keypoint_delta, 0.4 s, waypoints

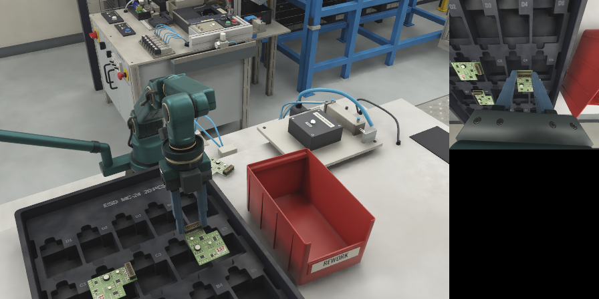R -61 602 565, 5 99 -10, 93 -1 36, 32. Camera 712, 0 61 79, 100 0 0

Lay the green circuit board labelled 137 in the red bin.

R612448571547484445528478437
